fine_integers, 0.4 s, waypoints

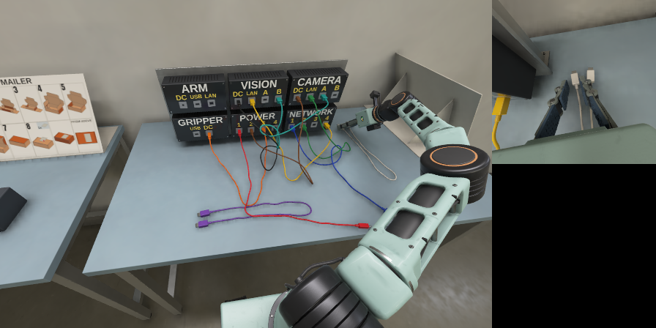R 704 -431 27, 67 13 -73, 19 -98 0, 27. Base. Head -8 45. Camera 0 124 557, 70 -10 -71, -14 -99 0
70374,-43058,2662,-28467,-2795,-11180,2658,0,0,0,-1388,7868

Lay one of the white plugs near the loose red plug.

70466,-43063,1884,-28466,-2794,-11179,2561,16,-2,1,-1401,7887
